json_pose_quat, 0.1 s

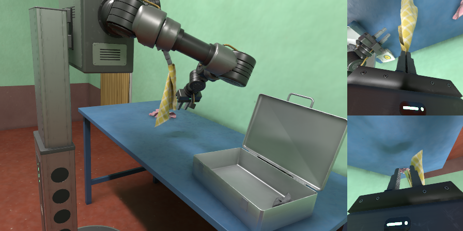R 476 -16 205, 13 64 -76, -98 21 0, 26. L 467 116 411, 35 -23 -91, 67 74 7, 2. Base. Camera -268 -1038 541, 54 79 -29, 84 -54 8
{"right": {"position": [0.476, -0.016, 0.205], "rotation": [0.267, -0.590, 0.730, 0.219], "gripper": 0.026}, "left": {"position": [0.467, 0.116, 0.411], "rotation": [0.212, 0.358, 0.908, -0.044], "gripper": 0.002}, "base": [0.000, 0.000, 0.000]}

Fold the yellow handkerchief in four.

{"right": {"position": [0.476, -0.015, 0.205]}, "left": {"gripper": 0.005}}
